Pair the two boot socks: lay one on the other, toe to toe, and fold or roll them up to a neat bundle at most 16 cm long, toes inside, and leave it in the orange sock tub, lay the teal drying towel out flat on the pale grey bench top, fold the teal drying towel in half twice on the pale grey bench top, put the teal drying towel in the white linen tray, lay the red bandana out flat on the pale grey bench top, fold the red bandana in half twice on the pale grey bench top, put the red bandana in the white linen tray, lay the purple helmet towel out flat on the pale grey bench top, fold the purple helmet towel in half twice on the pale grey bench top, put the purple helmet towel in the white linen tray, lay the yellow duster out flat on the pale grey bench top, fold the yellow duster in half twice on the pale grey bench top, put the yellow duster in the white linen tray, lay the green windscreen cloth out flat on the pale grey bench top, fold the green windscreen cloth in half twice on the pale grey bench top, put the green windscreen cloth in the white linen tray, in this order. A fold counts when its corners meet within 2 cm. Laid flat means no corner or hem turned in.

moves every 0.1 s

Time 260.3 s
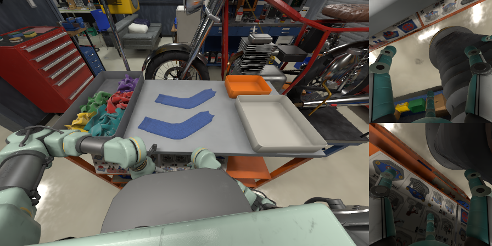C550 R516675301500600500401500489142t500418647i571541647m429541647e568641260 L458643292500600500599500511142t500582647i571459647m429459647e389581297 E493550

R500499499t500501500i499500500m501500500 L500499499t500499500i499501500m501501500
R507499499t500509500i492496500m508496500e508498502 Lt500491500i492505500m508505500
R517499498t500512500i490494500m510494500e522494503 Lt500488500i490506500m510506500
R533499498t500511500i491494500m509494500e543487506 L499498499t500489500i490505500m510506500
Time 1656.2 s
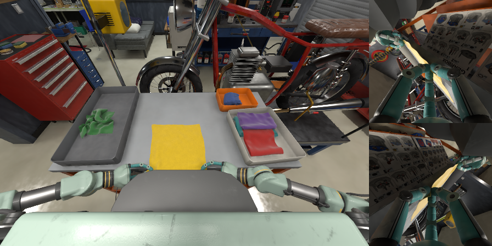C552 R522650295417547529456412515000t500491648i504506647m495507647e629600246 L456650295582547532456588484000t500508648i504496647m496494647e358585243 E500552

hold
hold
hold
R500497499497500501500 L500497500496500499500
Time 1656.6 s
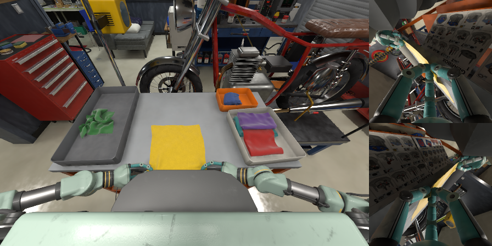C552 R522651295417547529455412515000t500491648i504506647m495507647e629600246 L456650295583547532456588484000t500508648i505497647m496495647e358585243 E500552

R500494500492499502500 L500495500492501498500
R500491501486499503500 L499491501486502497500
R500488503482498503500e505484527 L499489502482502496500
R501487503480498504500 L498487503480502495500
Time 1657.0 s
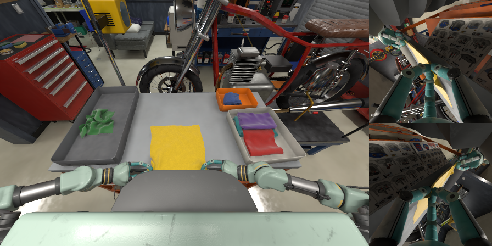C552 R521649296415548524457413523000t500491648i504506647m495507647e630597252 L456648295584547526458588476000t500508648i504497647m496495647e357583247 E500552

R501486504479497504500 L499486503479502495500
R501486504479497504500 L499485504479503495500
R500485504479497504500 L500486504479503495500
R499485504478499505500 L500486505479501494500
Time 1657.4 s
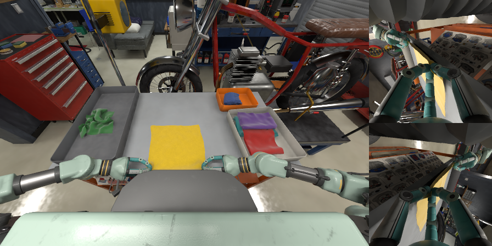C552 R522644297413548508460420544000t500491648i503506647m495507647e630592259 L456644296587547511462581455000t500508648i504497647m496495647e357581250 E500552

R499485506479501506500 L500486506479499494500
R499485508479503506500 L499485507479497493500
R499486509479504506500 L498485509480496493500
R499486511479505506500 L498485510480495493500
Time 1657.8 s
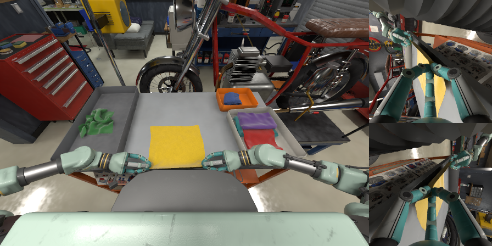C552 R521640299410543499466430563000t500491648i503506647m495507647e629592262 L456639298590543502469570436000t500508648i504497647m495496648e358581253 E500552

R499486513479505506500 L498485512480494493500
R499485515480506506500 L499485514480494493500e503500512
R499485516480506506500 L499486515480494493500
R499486517480506506500 L499487517480495493500
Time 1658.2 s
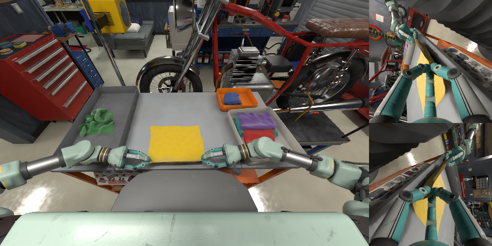C552 R521635303407536496475445580000t500491648i503506647m495507647e628592265 L455635303593536499478556420000t500508648i504497647m495496648e359581256 E500552

R499488516479505506500 L499488517480495493500e506509509
R499491517480506506500 L498490517480494493500i482512487e506513506
R499493517480507506500i483486486 L498492517480493493500e507516502
R498494517481509506500 L497494517481491494500e506518498
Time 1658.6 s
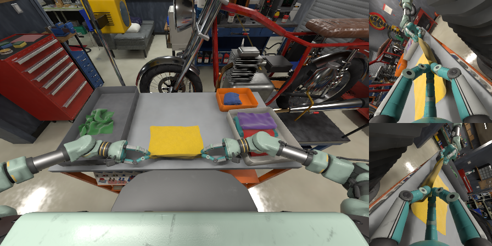C552 R520632309404529495484464592000t500491648i503506647m495507647e626593268 L455632308596528498487537408000t500508648i504497647m494496648e360584258 E500552

R498494517482511505500e494510501 L497494518482489494500e506518496
R499495518482512505500e494512498 L498495519482488495500e506518495
R499496519482512504500e493514496 L500495520482488495500e507517497
R499496520482512505500e492514497 L500496521482488495500e507516499
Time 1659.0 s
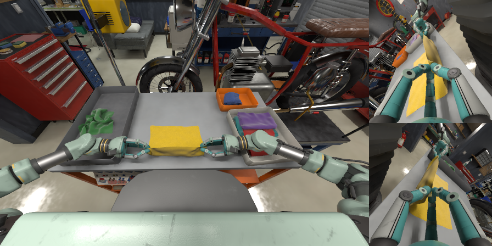C552 R520630315403523501497483599000t500491648i503506647m495507646e625596267 L454630315597523505501518402000t500508648i503497647m494496648e362589257 E500552

R499496521482512505500e492514498 L500496521482488495500e507514500
R499497521482512505500e492513498 L499497522482488495500e506512500
R499497522482513504500e492512499 L498497522482487495500e506512500
R499498521482513504500e492511499 L498497522483487495500e506511500
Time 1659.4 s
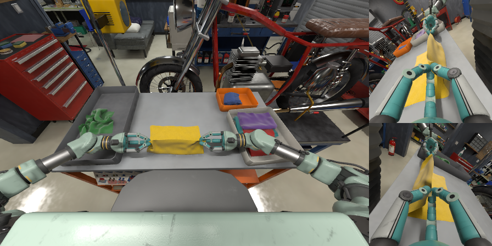C552 R519629323402519510511504599000t500491648i503506647m495507646e622600267 L454629322597519514514497401000t500508648i503497647m494497648e364593256 E500552

R499498521483513503500e493509501 L498498522483487496500e506511500
R498499521483513502500e495504505 L499499521483486497500e505509501
R498501522483514500500e497498510 L499501521483486499500e504506502
R498503522483514499500 L499503521483486500500e503505503
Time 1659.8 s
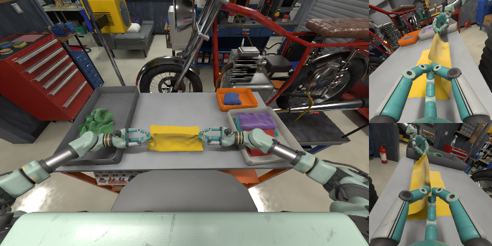C552 R518629330404519521525523594000t500491648i503506647m495506646e621602268 L453629330595519524529477407000t500508648i503497647m494497648e366596256 E500552

R498504522483515498500 L498505522483486501500e504504505
R498506522483515498500 L498506523483485501500e504504507
R497507522483515498500 L499507523484485501500e504502509
R497508523483514498500 L499508522484485502500e502497513
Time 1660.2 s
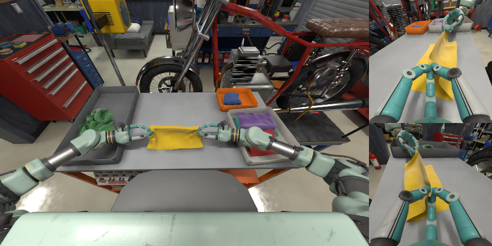C552 R518632338409526532540540582000t500491648i503506647m496506646e621598273 L453632338590526535543460419000t500508648i503497647m494497648e367597258 E500552

R497508523483514498500 L499509522483486502500
R498509523483513496500 L498509522483486503500
R498510522483513495500 L497510522482487504500
R498511523483513494500 L497511522483487505500
